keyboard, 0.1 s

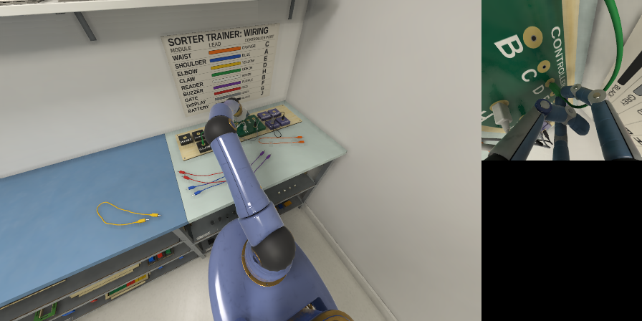R 10 593 842, 20 72 67, 25 -69 67, 14, tips 0 28 99, 8 2 142, -8 2 142. Base. Camera 654, 0 77 64, 100 0 0

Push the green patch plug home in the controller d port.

> x14
